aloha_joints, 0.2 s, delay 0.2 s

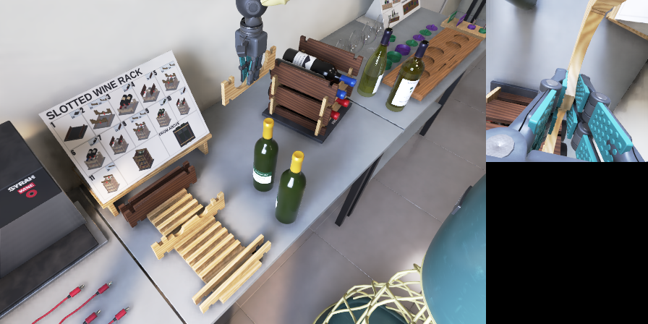R joints 114 29 51 87 -65 -66 -48, 840 -144 1105, 0 1 -100, 100 8 0, 12. Torso joints 796. Base. Camera 276 491 1708, 43 -46 -77, -73 -68 0
[1.993, 0.497, 0.893, 1.525, -1.138, -1.151, -0.842, 0.10, 0.796, 0.000, 0.000, 0.000]

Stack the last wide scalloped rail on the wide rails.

[2.018, 0.601, 0.874, 1.467, -1.134, -1.211, -1.026, 0.00, 0.796, 0.000, 0.000, 0.000]
